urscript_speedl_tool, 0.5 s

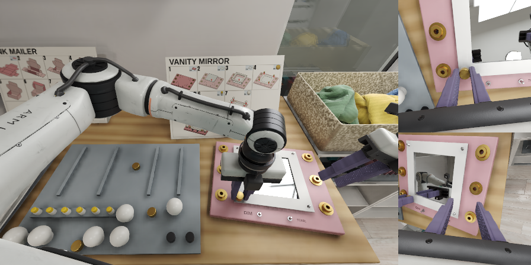R 364 424 229, -40 91 5, 91 41 -12, 50. L 114 468 203, 0 100 1, 100 0 -6, 23. Base. Camera 514, 0 73 69, 100 0 0

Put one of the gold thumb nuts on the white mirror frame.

speedl(in_tool([0.000, 0.000, 0.000, 0.00, 0.00, 0.00]), a=5) # right
rq_move(155) # right
speedl(in_tool([0.000, 0.000, 0.000, 0.00, 0.00, 2.02]), a=5) # left
rq_move(220) # left
set_base([0.000, 0.000, 0.000])
